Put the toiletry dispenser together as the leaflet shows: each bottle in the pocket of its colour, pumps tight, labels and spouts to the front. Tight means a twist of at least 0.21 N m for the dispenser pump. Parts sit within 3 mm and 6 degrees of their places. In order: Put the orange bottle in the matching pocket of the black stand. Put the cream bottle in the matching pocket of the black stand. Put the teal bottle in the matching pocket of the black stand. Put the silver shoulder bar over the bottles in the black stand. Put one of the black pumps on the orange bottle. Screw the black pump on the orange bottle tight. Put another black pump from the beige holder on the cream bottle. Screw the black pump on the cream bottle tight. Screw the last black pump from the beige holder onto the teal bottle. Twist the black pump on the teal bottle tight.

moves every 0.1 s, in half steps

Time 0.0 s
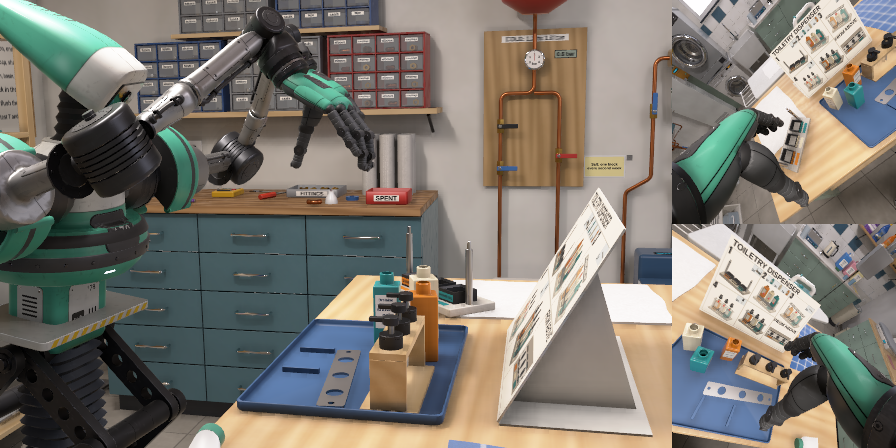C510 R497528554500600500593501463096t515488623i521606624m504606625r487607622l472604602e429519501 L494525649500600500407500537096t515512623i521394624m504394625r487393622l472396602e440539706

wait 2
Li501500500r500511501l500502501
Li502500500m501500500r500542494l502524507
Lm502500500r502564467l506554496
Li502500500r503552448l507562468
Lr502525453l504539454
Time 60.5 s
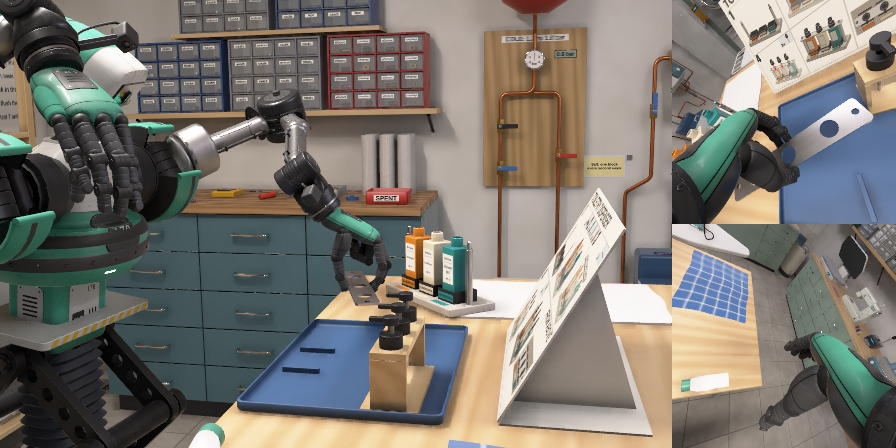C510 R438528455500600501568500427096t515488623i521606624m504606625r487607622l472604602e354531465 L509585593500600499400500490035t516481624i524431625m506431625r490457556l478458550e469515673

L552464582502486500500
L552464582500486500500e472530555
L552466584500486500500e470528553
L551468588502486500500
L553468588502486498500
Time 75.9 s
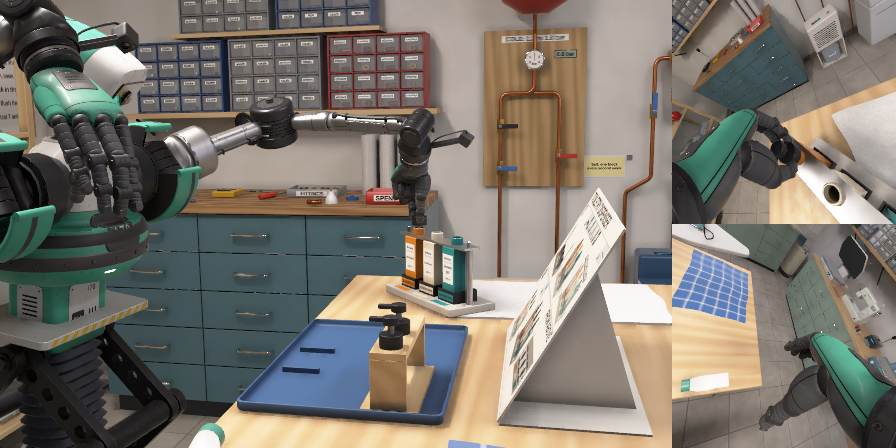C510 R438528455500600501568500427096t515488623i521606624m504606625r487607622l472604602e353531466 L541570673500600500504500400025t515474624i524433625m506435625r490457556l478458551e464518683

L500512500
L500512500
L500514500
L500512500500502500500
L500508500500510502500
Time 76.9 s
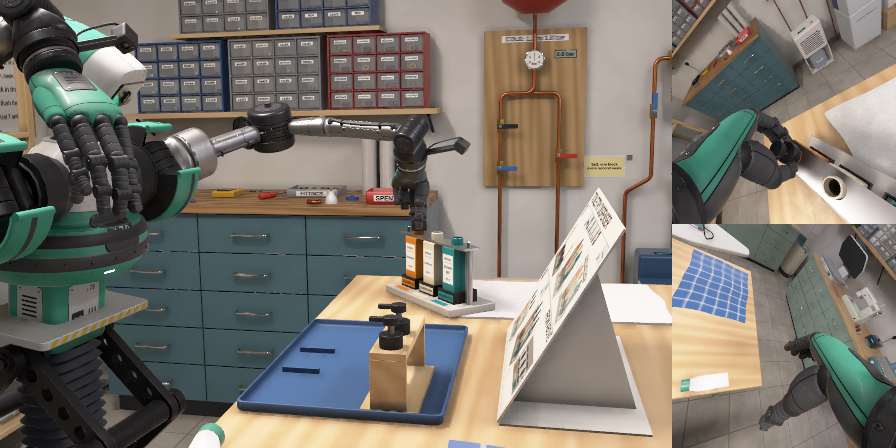C510 R438528455500600501568501427096t515488623i521606624m504606625r487607622l472604602e353531466 L541573672500600500485500401024t516474624i524433625m506435625r490457556l478458551e463521686

L498508502498596500500e442552574
L498508502498600500500t500483496i499510498
L500508500500600500500
L500508498500598500500
L498508498500598500500
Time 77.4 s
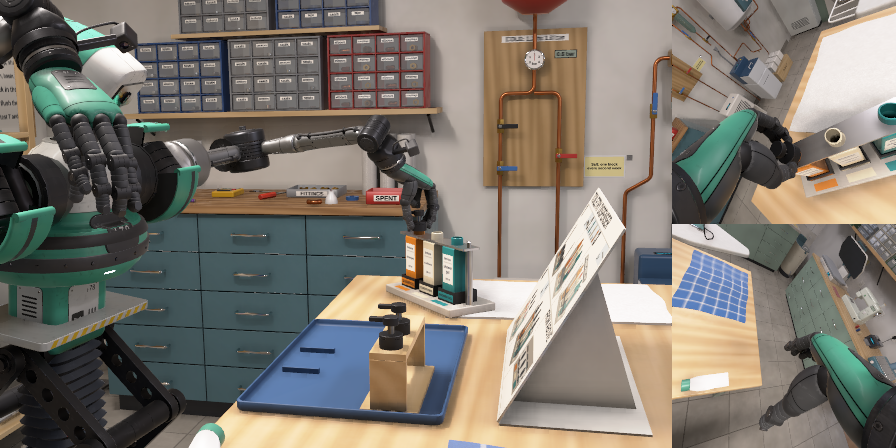C510 R438528455500600501568500427096t515488623i521606624m504606625r487607622l472604602e353531466 L541573672500600500413500451024t515474624i524434625m506435625r490457556l478458551e447534702

L498508500500600502500
L498508502500600502500
L500508502500592500500
L500508502498558498500
hold
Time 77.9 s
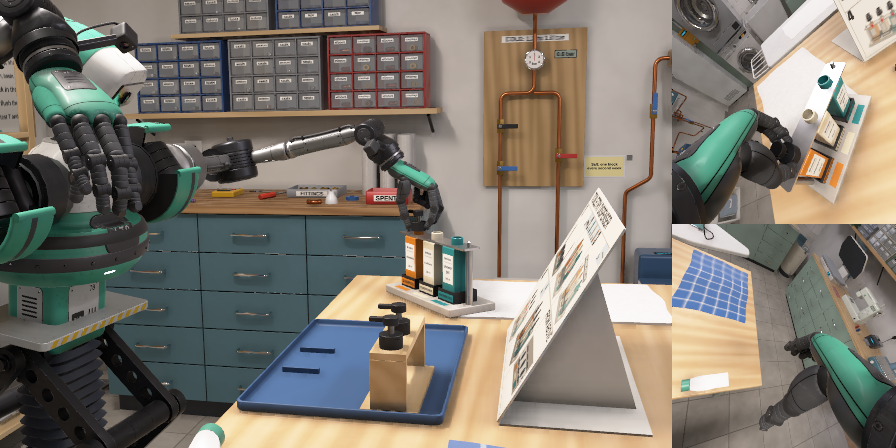C510 R438528455500600501568500427096t515488623i521606624m504606625r487607622l472604602e353531466 L541573673501600500402500520024t515474624i524434625m506435625r490457556l478458551e439541706

L498506500
hold
Lt501487497i499507498m500506498
Lt500495499i500502499m500502499
L500504500t500501500i500499500m500499500
Lt500501500i500499500m500499500
L500502500t500502500i500498500m500498500
L500492502t500502500i500498500m500498500
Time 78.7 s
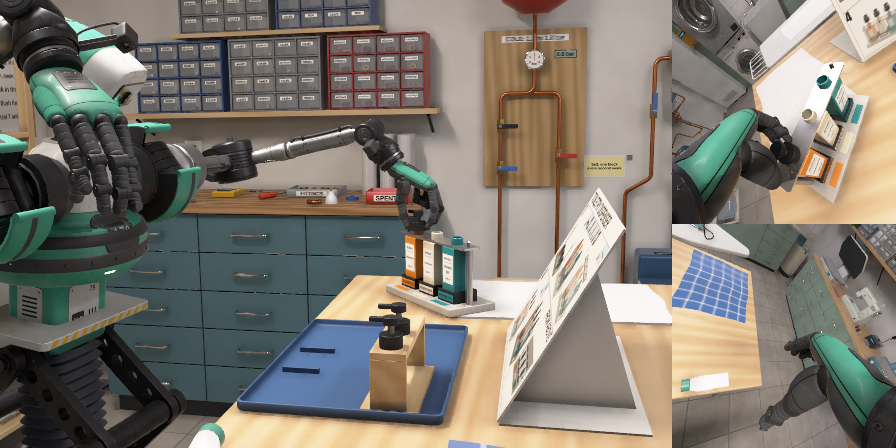C510 R438528455500600501568500427096t515488623i521606624m504606625r487607622l472604602e353531466 L541573673500600500402500520029t514476624i524432625m506433625r490457556l478458551e439541707

L504478502t500506500i500494500m500494500r500501501l500501501
L510468500t500510500i499489500m500488500r500501502l500501504
L514468498t500513500i499486500m500485500r500502506l500501503
L520478511r500501504l501501506
L523488521l501501504
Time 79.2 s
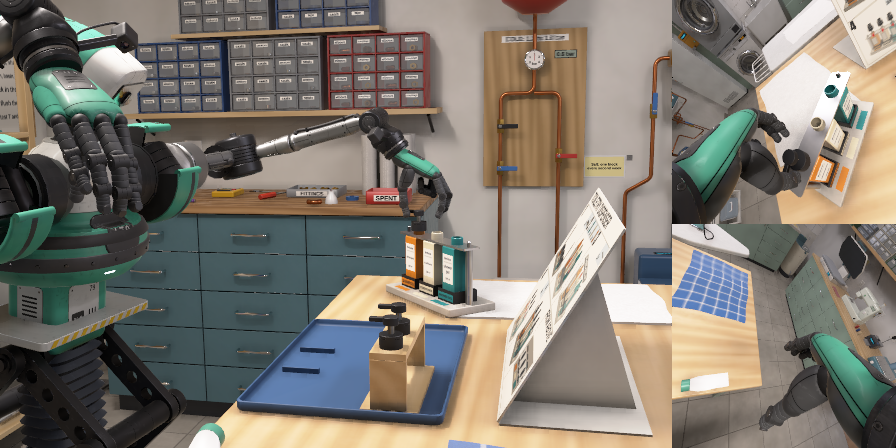C510 R438528455500600501568500427096t515488623i521606624m504606625r487607622l472604602e353531466 L544567674500600500402500520056t514489624i524417625m506418625r490459560l478460555e442538705

L535496523t501502500r500502503l501501504
L548500515r500502503l500500502
L550500493t499499500r500501503e539466471
L541500469t499497500r500500502l500500501e535466473
L521498455t499496500
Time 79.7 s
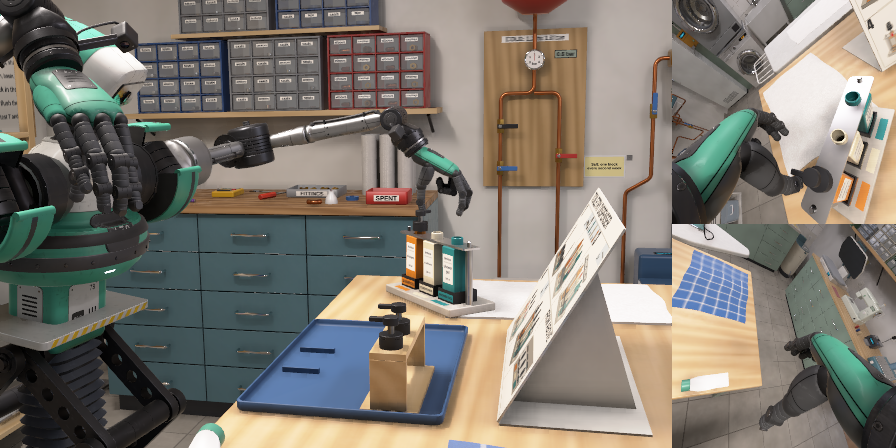C510 R438528455500600501568500427096t515488623i521606624m504606625r487607622l472604602e353531466 L555566674499600500402500520063t514494624i523416625m506416625r490461564l478461559e450530700

L497500450r500499501
L473500457t502495500r500499501
L455500473500500500500t504497500r500499501
L448500498
L451502523t504503500
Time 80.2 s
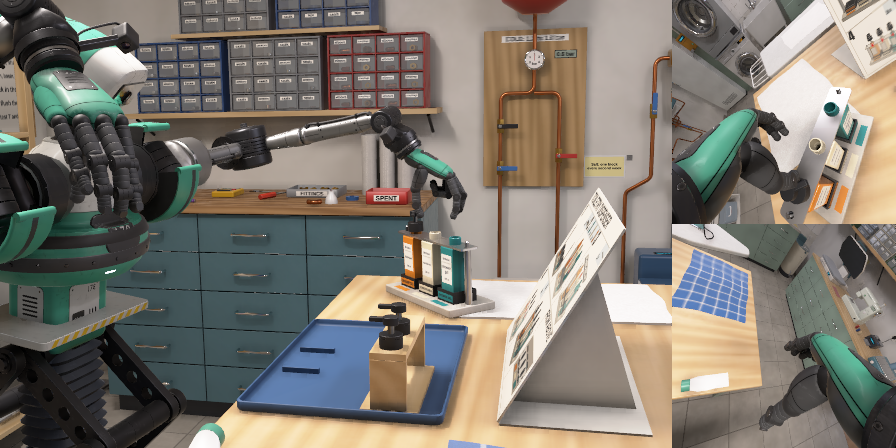C510 R439528455500600501568501427096t515488623i521606624m504606625r487607622l472604602e353531466 L549566665500600500402500520054t513485624i523416625m506416625r490460566l478461560e447533702

L471502545t503505500
L492502556t500506500
L521502549t498506500
L541504533t496506500
L552502508
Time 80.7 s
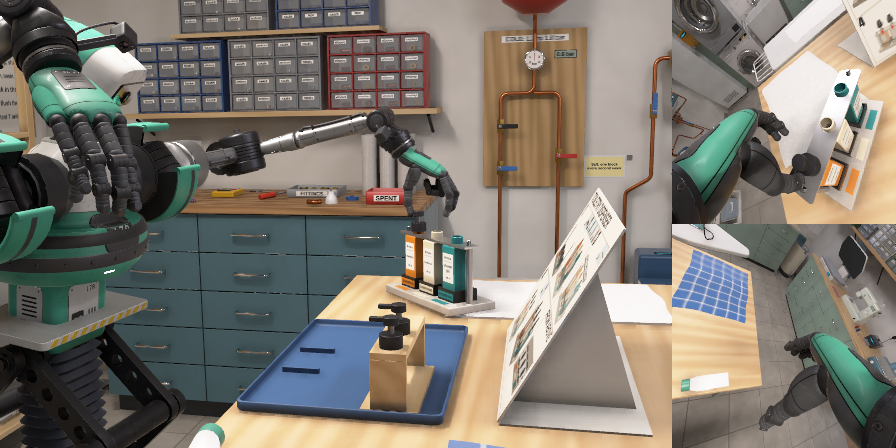C510 R438528455500600501568500427096t515488623i521606624m504606625r487607622l472604602e353531466 L548567677500600500402500520062t519493624i523416625m506416625r490460566l478461560e445535703

L551500483t495500500
L535500461t496497500
L514500448t498495500
L487500450t501494500
L465500459t504494501
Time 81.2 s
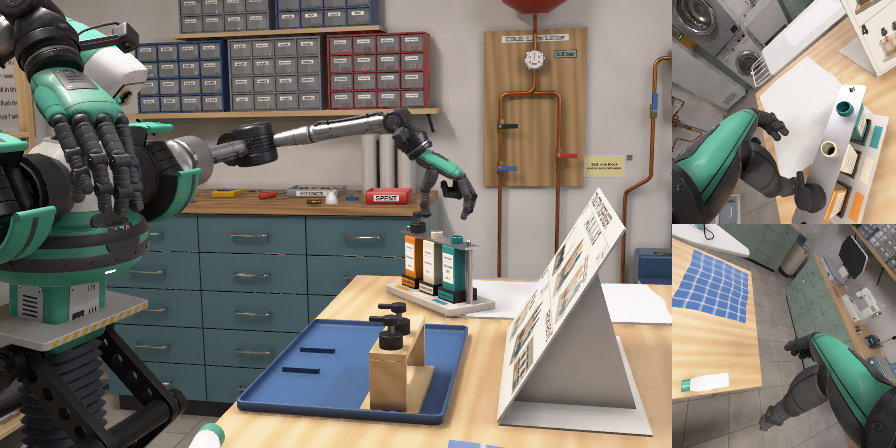C510 R439528455500600501568500427096t515488623i521606624m504606625r487607622l472604602e353531466 L555567668500600500402500520061t510492624i523416625m506416625r490460566l478461560e451531699

L449502480t505497501
L446502506t505501501
L459500533t504503500
L479502549t502504500
L504502552t500505500
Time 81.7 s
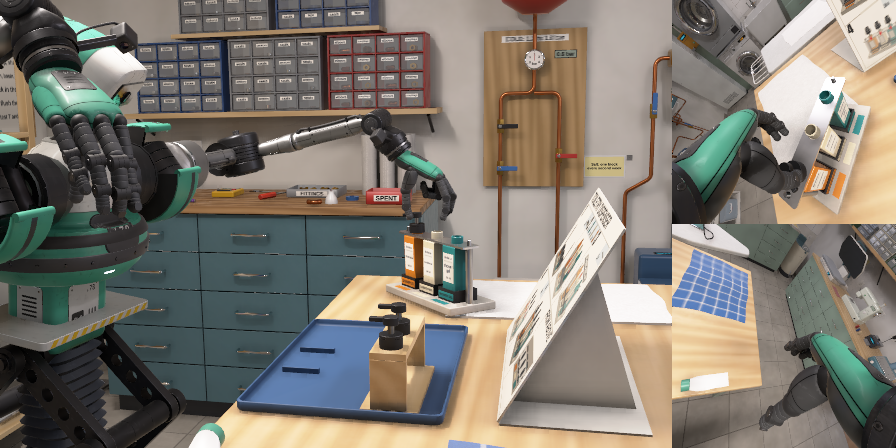C510 R438528455500600501568500427096t515488623i521606624m504606625r487607622l472604602e353531466 L544567669500600500402500520056t518487625i523416625m506416625r490460566l478461560e443537705

L529502547t498505500
L547500523t497504500
Re500500502 L554500500t496502500e541462473
L545500473t496498500
L527498457t497496500
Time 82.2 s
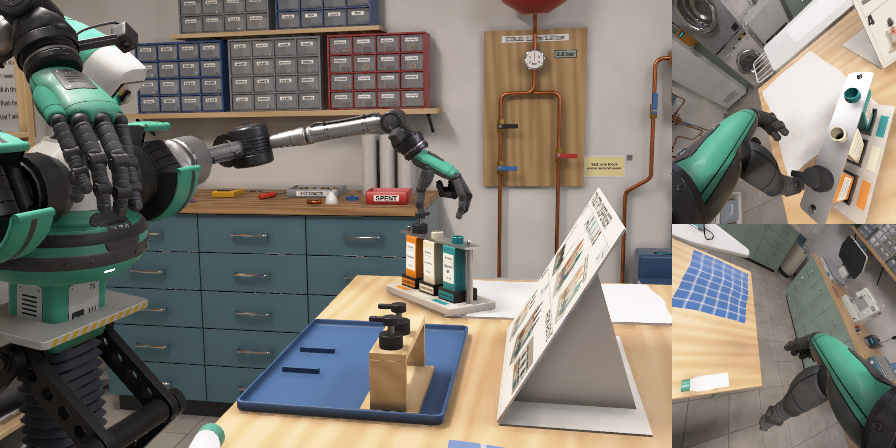C510 R438528455500600501568500427096t515488623i521606624m504606625r487607622l472604602e353531466 L554568675499600500402499520065t515496624i523416625m506416625r490460566l478461560e450531700

L500502448t499495500
L478498449t502494500
L467498465
L466498483t505499500
L472500495t505502500
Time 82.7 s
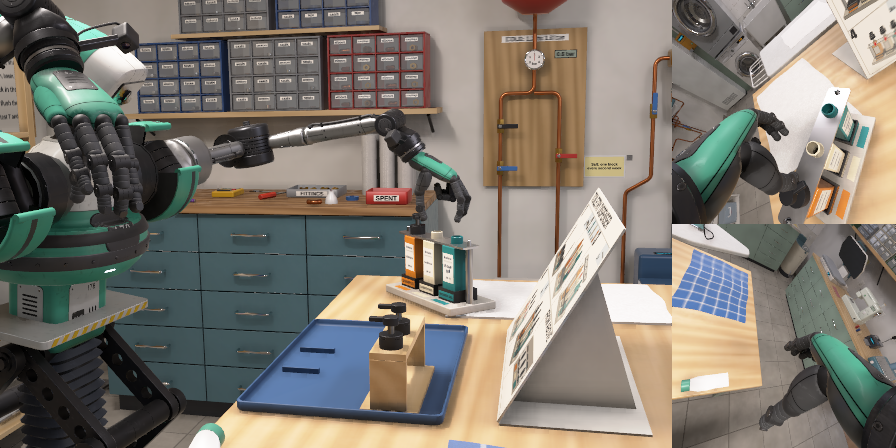C510 R438528455500600501568500427096t515488623i521606624m504606625r487607622l472604602e353531466 L551568665500600500402500520056t512487624i523416625m506416625r490460566l478461560e449532701

L480500501t504503500
Lt503504500
Lt502505500
L502490500
L502480500500502500500t500503500i500502500m500501500
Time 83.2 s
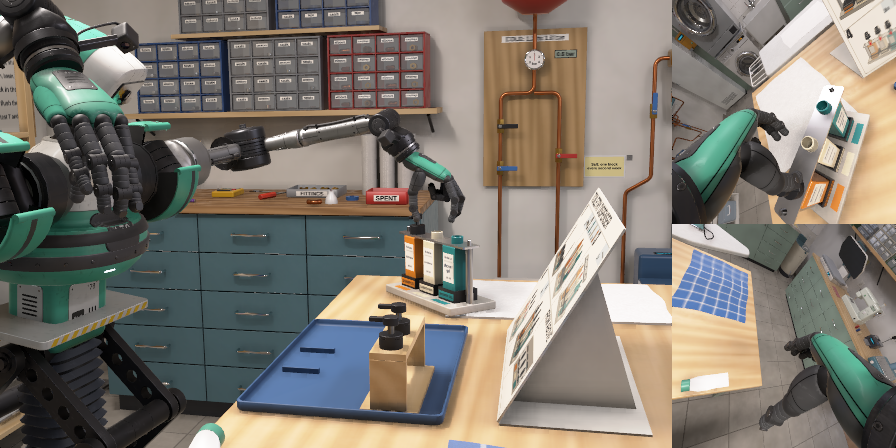C510 R438528455500600501568500427096t515488623i521606624m504606625r487607622l472604602e353531466 L548568665500600500402500520057t517488624i523416625m506416625r490460566l478461560e447533702

L494476506500508500500
L483480518500516500500t498497500i500502500m500502500
L473488529500524500500m500501500
L467496533500530500500t499492500i500503500m500503500r500500499l500500499
L471500529500526500500t499498500i500502500m500502500r500500501l501500500
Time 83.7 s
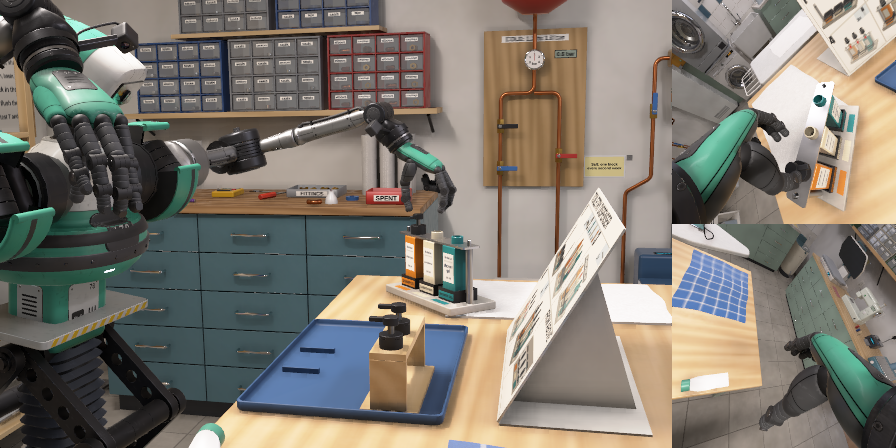C510 R438528455500600501568500427096t515488623i521606624m504606625r487607622l472604602e353531466 L543563670500600500407500536054t516487624i523418625m506418625r490460566l478461559e443536704

L479500523500520500500t499497500i500504500m500505500
L490498512t500495500m500502500r499500500
L496500504500504500500t500499500
Lt500497500i500502500m500501500
L500500500t500502500i500501500
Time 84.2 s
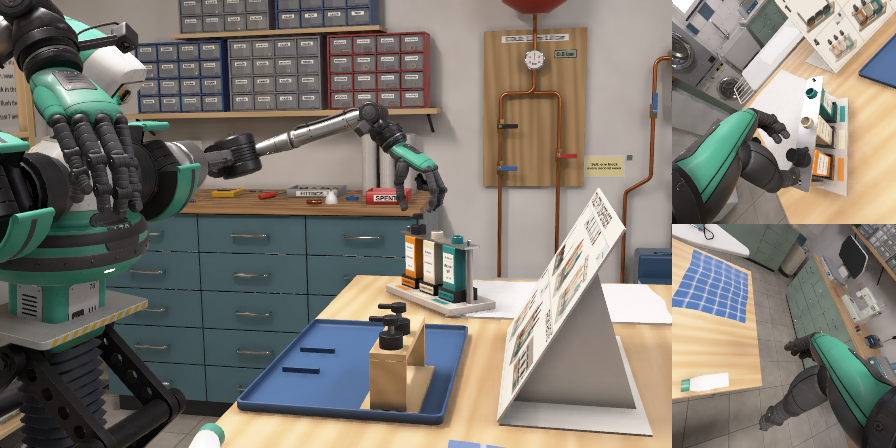C510 R438528455500600501568500427096t515488623i521606624m504606625r487607622l472604602e353531466 L540564673500600500411500545045t515482624i523423625m506422625r490460566l479461559e441537706

L500502500
L502514498r501500500
L504528498
L502534498
L500534498
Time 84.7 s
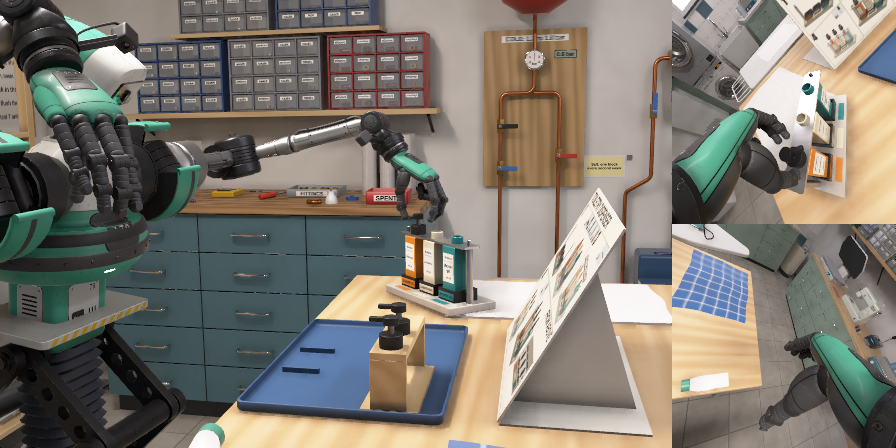C510 R438528455500600501568500427096t515488623i521606624m504606625r487607622l472604602e353531466 L541569672500600500411500545046t515484624i523423625m506422625r490460566l479461559e441538706

L500532500
L500528500
L500514500
L500504500
hold
Lt500495500i500505500m501504500
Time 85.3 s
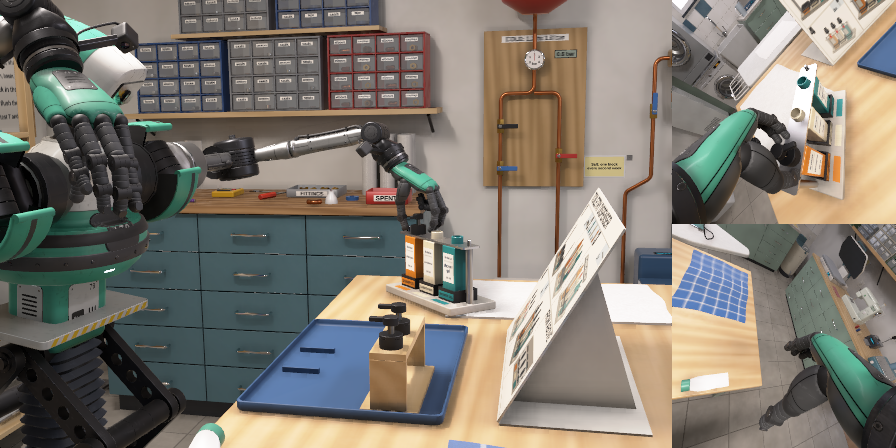C510 R438528455500600501568500427096t515488623i521606624m504606625r487607622l472604602e353531466 L541574673500600500411500545046t515484624i523423625m506422625r491460566l479461559e440539706

hold
Li500505500m500504500
Lt500496500i500505500m500504500
Li500505500m500504500
Lt500497500i500505500m500504500
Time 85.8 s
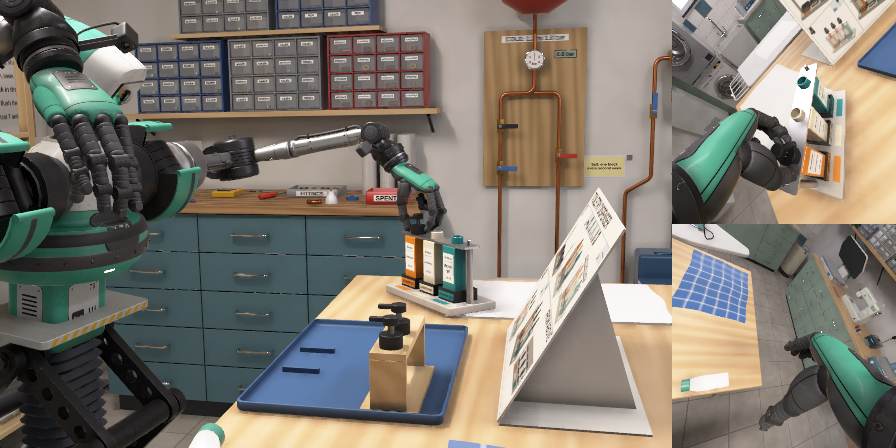C510 R438528455500600501568500427096t515488623i521606624m504606625r487607622l472604602e353531466 L541574673500600500411500545033t515478624i523431625m506429625r491460566l479461559e440539706

Lt500496500i500505500m500504500
Li500505500m500504500
Lt499501500i500505500m500504500
Li500500499m500505500
Lt500492498i500504498m500502499
Lt502478494i499509497m499506497r500500498l500500498
